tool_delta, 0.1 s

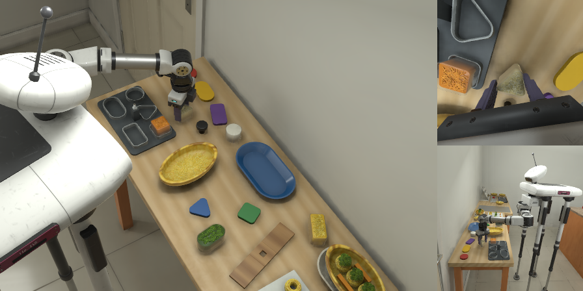R -60 1384 1210, 0 100 0, 38 0 93, 53. Base. Camera 1418, 4 79 61, 100 -5 0

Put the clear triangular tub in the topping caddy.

R500500497500500500488 B500500500
